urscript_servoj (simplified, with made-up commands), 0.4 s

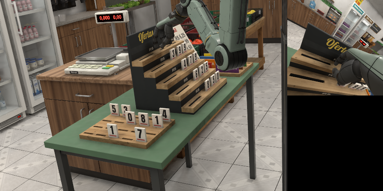R joints 53 3 128 16 -89 -13, 431 -332 1041, 15 -4 -99, 83 -54 14, 0, tips 25 68 139, 27 108 150, 7 36 118, -13 46 71. Torso joints 739. Base. Camera 19 1319 1391, 30 -90 -32, -95 -27 -13
servoj([0.9269, 0.0581, 2.2422, 0.2822, -1.5520, -0.2238])
rq_move(255)
set_thumb([0.025, 0.068, 0.139])
set_index([0.027, 0.108, 0.150])
set_middle([0.007, 0.036, 0.118])
set_ring([-0.013, 0.046, 0.071])
set_torso([0.739])
set_base([0.000, 0.000, 0.0000])

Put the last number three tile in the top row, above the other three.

servoj([0.6218, -0.0905, 2.3522, -0.0825, -1.3959, 0.1856])
set_thumb([0.024, 0.069, 0.139])
set_middle([0.007, 0.033, 0.112])
set_ring([-0.013, 0.046, 0.072])
set_base([0.000, 0.000, -0.0001])
